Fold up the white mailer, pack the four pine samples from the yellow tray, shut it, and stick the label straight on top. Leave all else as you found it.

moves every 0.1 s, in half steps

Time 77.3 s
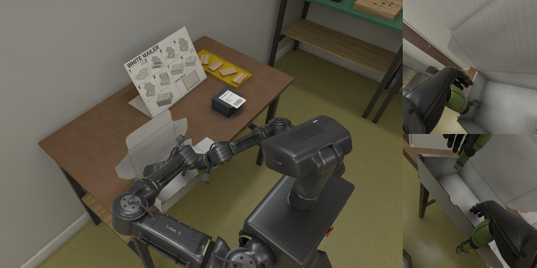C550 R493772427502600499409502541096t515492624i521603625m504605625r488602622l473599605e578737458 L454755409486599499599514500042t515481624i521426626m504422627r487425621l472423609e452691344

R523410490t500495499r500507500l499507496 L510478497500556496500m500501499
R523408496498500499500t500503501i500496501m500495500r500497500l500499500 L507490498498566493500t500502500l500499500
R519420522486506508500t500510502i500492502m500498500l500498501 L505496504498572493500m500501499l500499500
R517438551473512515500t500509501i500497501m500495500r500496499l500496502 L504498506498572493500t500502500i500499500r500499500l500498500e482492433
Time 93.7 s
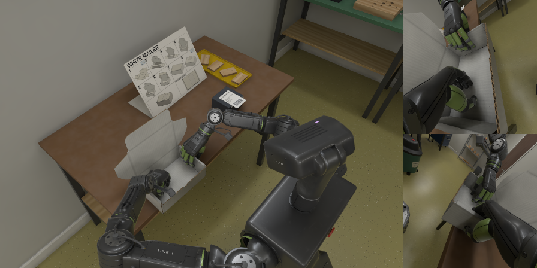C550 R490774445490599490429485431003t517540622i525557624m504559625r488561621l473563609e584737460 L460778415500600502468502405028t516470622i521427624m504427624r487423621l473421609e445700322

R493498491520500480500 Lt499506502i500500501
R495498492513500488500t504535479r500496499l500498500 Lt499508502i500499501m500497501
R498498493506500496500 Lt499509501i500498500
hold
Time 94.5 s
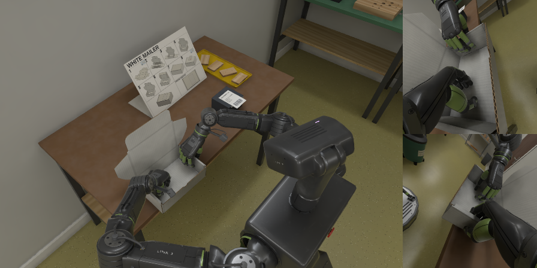C550 R489774445502600502428502431003t517539623i525557624m504558624r488560621l473561609e579733461 L460778414500600502468502405032t516473622i521427625m504426625r487423621l473421609e445700322

R497506492517498483500
Rt504533482i496483492m501492496l500499500
Rt502515494i499493497m500497498r500499500
Rt501500500i502501500m500501500r500501500l500501500
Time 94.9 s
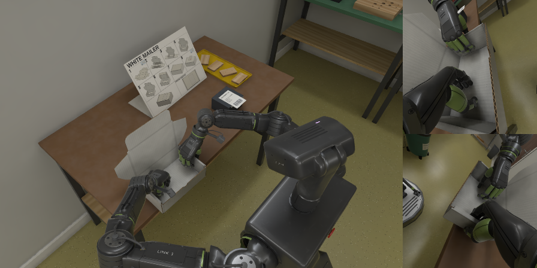C550 R489774445507599507429510431005t516538623i522557624m504558624r488559621l473560609e575731461 L460778414500600502468502405033t516474623i521426625m504425625r487423621l473421609e445700322

Rt501498500i502503501m500503501r500503500l500504500
Rt500496500i502505501m500505501r500506500l500506500
Rt499485500i501515501m500513501r500511501l499513500
Rt499483500i499514500m500512500r500510501
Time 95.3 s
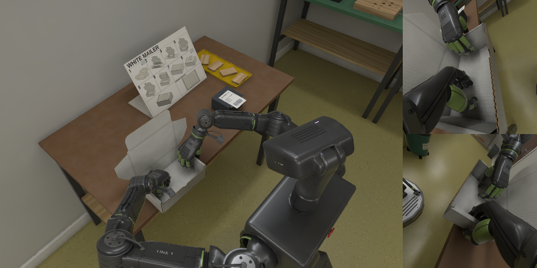C550 R489774445507599507429510431016t516533623i524563625m504564625r488565621l473567609e575731461 L460778414500600502468502405033t516474623i521426625m504425625r487423621l473421609e445700322

Rt499487501i498509500m500508500r500508501l500508500
Rt499496501i497502500
hold
Ri499500500
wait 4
R501498496
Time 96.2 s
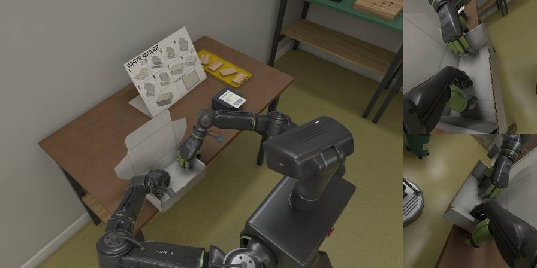C550 R489774444507599507429510431036t515521624i521572625m504572625r487573622l473575609e575731461 L460778414500600502468502405033t516474623i521426625m504425625r487423621l473421609e445700322

hold
hold
hold
R500460500497498501500t500503499i500499500r500497500l500497500
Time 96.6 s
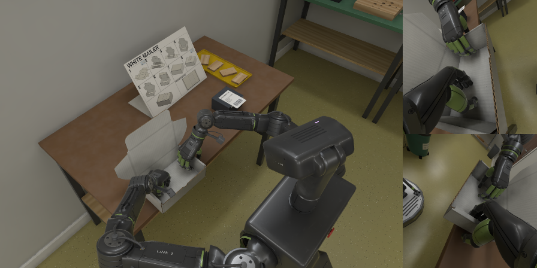C550 R489774444507599508429510431036t515521624i521572625m504572625r487573622l473575609e575731461 L460778414500600502468502405033t516474623i521426625m504425625r487423621l473421609e445700322

R501420503494496504500t501511498i500496499m500498500r500495500l500495500
R502408507494496504500t500505500i500496500m500496500
R507426509495496502500i500496501
R512464513t500502500i500498500m500499500
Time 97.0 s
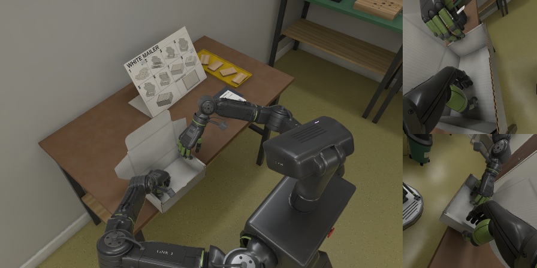C550 R490757446504600504431505428026t515527624i521568626m504568625r488568622l473570609e575725463 L460778414500600502468502405033t516474623i521426625m504425625r487423621l473421609e445700322

R514502514499498502500t501515496i500492498m500496499
R510524508t500499501i500499500m500499501
R502528501500500500500t499495501i500501501
R500524500i500503501
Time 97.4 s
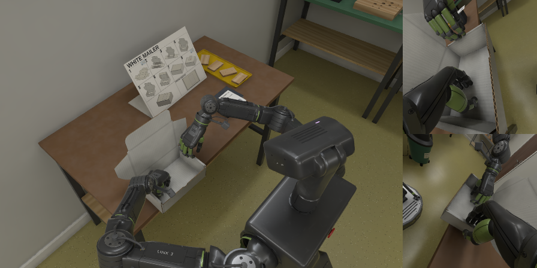C550 R491759447502600503431503428021t515529624i521563624m504566625r488568622l473570609e577726463 L460778414500600502468502405033t516474623i521426625m504425625r487423621l473421609e445700322

R500518500t500494500i500507501m500504501r500502500l499502500
R500490500501504496500i500509502m500505501e498484506
R497458497499510497500t500496500i500512502m500508501r500504500l500504500e499476508
R491440490495528502500i500506500m500504500
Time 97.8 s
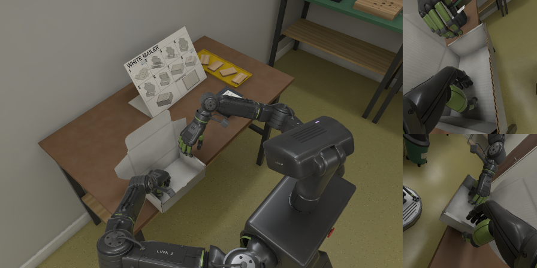C550 R491753447503600502427503432034t515524624i521573626m504572625r487571622l473573609e577724464 L460778414500600502467502405034t516475623i521426625m504426625r487423621l473421609e445700322

R489444483490546503500t500496501m500503500r500504500l500504500
R486450480488554504500t500497500i500499500r500502500
R485450477487554506500t500497500i500501500m500502500r500503500l500503500
R487452478489554507500
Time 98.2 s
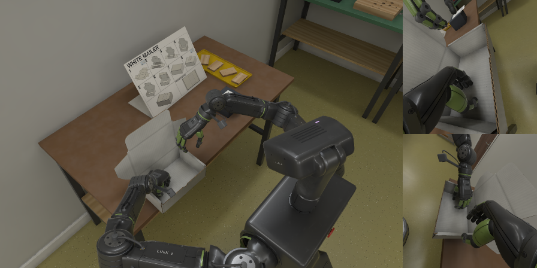C550 R488743442499600493406496465039t515520624i521574625m504574625r487574622l473576609e580722465 L460778414500600502468502405034t516475623i521426625m504425625r487423621l473421609e445700322

R487452478487556506500t500497500i500503500m500503500r500503500l500503500
R487450478487556506500
R484450479487554506500t500497500i500502500m500503500r500503500l500503500
R475442480487554506500
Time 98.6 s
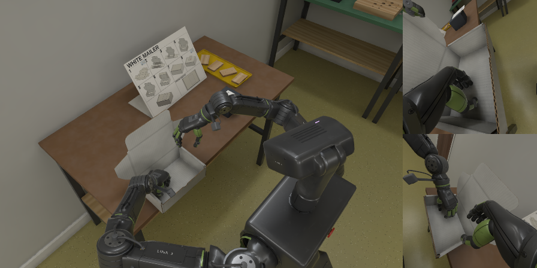C550 R484732438489598486401490506044t515517624i521576625m504577625r487577622l473579609e580720466 L460778414500600502468502405034t516475623i521426625m504425625r487423621l473421609e445700322

R467432481487552506500i500501500m500501500
R457424484488550504500
R449416487490550505500
R443412487492548505500
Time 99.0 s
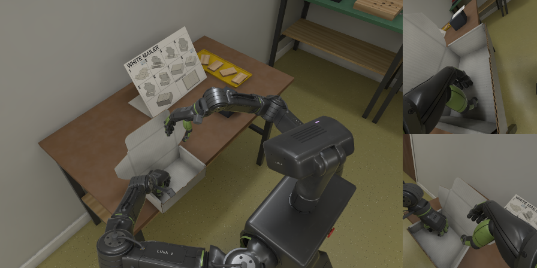C550 R476718435481597483409489539046t515517624i521577625m504577625r487578622l473580609e567712464 L460778414500600502468502405034t516475623i521426625m504425625r487423621l473421609e445700322

R442414489492546505500
R439424503492542505500
R434438522492536505500e443444470
R433468547495522502500
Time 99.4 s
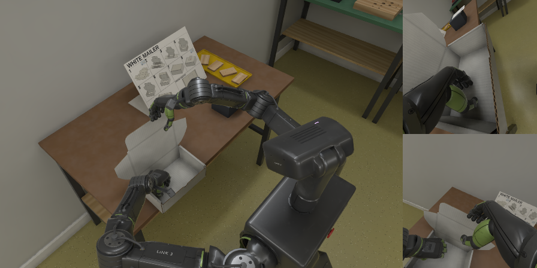C550 R460701438472595484427490568046t515517624i521577625m504577625r487578622l473580609e552700457 L459778414500600502467502405034t516474623i521426625m504425625r487423621l473421609e445700322

R437500560
R450538541
R466564511
R482554496
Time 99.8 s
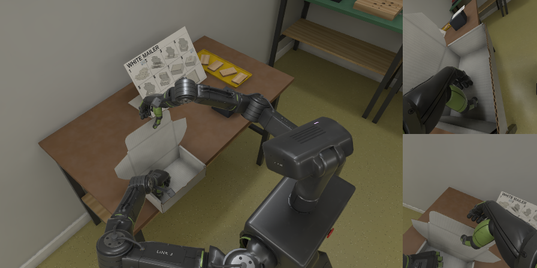C550 R451709444472595484428490569046t515517624i521577625m504577625r487578622l473580609e547701454 L459778414500600502467502405034t516474623i521426625m504425625r487423621l473421609e445700322

R491528495t500505500i500495500m500495500r500495500l500494500
R499510497
Rt500505500i500495500m500495500r500495500l500494500
Rt500504500i500495500m500495500r500494500l500494500
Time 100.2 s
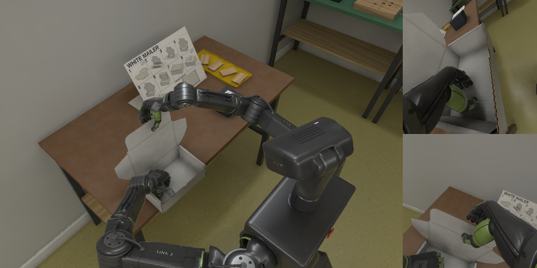C550 R450711444471595484428490569037t515521624i521572625m504573625r487573622l473574609e547704454 L459778414500600502467502405034t516474623i521426625m504425625r487423621l473421609e445700322

Rt500504500i500495500m500495500r500494500l500495500
Rt500504500i500495500m500495500r500494500l500495500
Rt500504500i500495500m500495500r500494500l500495500
Rt500504500i500495500m500495500r500494500l500495500
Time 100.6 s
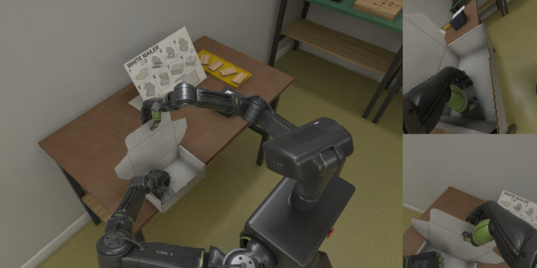C550 R450711444471595484428489569025t515526624i521566625m504566625r487565622l473567609e547704454 L459778414500600502467502405034t516474623i521426625m504425625r487423621l473421609e445700322

Rt500505500i500495500m500495500r500494500l500496500
Rt500505500i500495500m500495500r500494500l500496500
Rt500505500i500495500m500495500r500494500l500496500
Rt500505500i500494500m500495500r500494500l500496500
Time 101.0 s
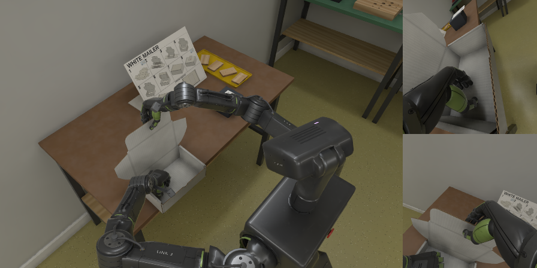C550 R450711444471595484428489569015t515531624i521561626m504561626r487559622l473563609e547704454 L459778414500600502467502405034t516474623i521426625m504425625r487423621l473421609e445700322

Rt500505500i500494500m500494500r500494500l500496500
Rt500505500i500494500m500494500r500494500l499496500
Rt500505500i500494500m500494500l499496500
Rt500505500i500495500m500495500l500496500
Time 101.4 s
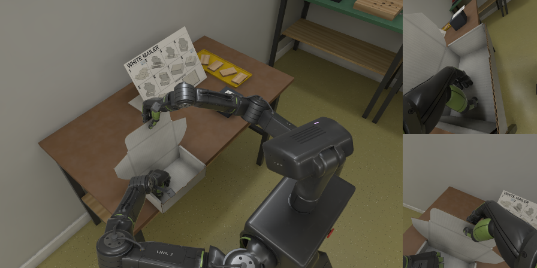C550 R450711444471595484428489569002t515536625i521553626m504553626r487552622l472557609e547704454 L459778414500600502467502405034t516474623i521426625m504425625r487423621l473421609e445700322

R501500498503500503500l500495500
R507500492511500511500t501510496i499494497m500498498r500495499l500492500
R516502485520500520500t502521491i499488494m501496496
R522504481524500526500t504528486i498484492m501494495r501495498
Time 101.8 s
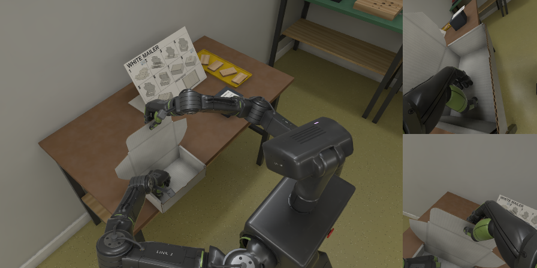C550 R451711443464593492429478567000t515538624i521552625m504551625r487550622l471551609e550706456 L459778414500600502467502405034t516474623i521426625m504425625r487423621l473421609e445700322

R523504479525500529500t503528487i499486493m501494497r501495498l502498499
R520508480526502527500i498485494l502497499e531528514
R520512480524502526500i497485493e528528511
R518516481524500526500l501497499e527534508
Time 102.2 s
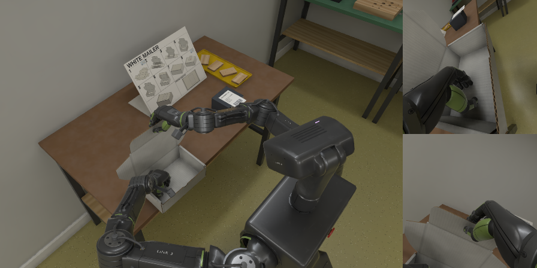C550 R456712438443582511438449559000t515539624i518552625m505551625r487550622l472552610e557712459 L459778414500600502468502405034t516474623i521426625m504425625r487423621l473421609e445700322

R517522483524500526500t502526488i498484492r501495497e525544503
R518530486524502526500e525546501
R517538483524502526500e523550496
R516546487524502526500e526552495
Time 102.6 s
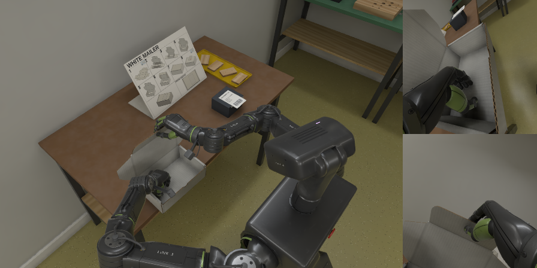C550 R460713435428564526450426546000t516540623i517553625m505552625r486550622l472552610e562720460 L460778414500600502468502405034t516474623i521426625m504425625r487423621l473421609e445700322

R512552490521502525500t502519492i502487495m500495498r501496499l501498499
R517562483513502516500t501506498i501496499m500498499r501498499l500499500
R523564479505502508500t500499500i499501500m500501500r500500499l500501500
R518558481502502505500t500498500i499504500m500503500r500502499l500502500
